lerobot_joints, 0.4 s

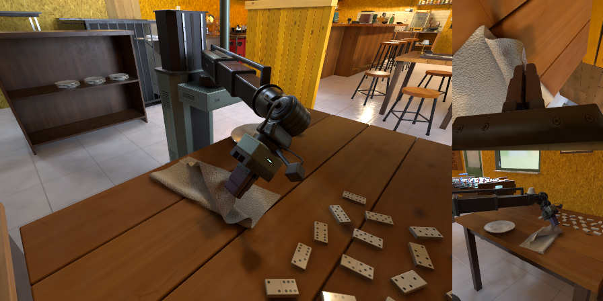R joints 29 179 162 -43 -78 -12, 669 -490 65, -15 -69 -71, -15 -69 70, 2. Torso joints 475. Camera 906 -750 359, -62 61 -50, 70 71 1
{"j1.pos": 29.4, "j2.pos": 179.2, "j3.pos": 161.8, "j4.pos": -43.4, "j5.pos": -77.8, "j6.pos": -12.3, "grip.pos": 3, "t1.pos": 475.0}

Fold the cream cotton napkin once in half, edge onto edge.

{"j1.pos": 26.1, "j2.pos": 162.5, "j3.pos": 145.5, "j4.pos": -35.8, "j5.pos": -74.7, "j6.pos": -3.8, "grip.pos": 5, "t1.pos": 476.1}
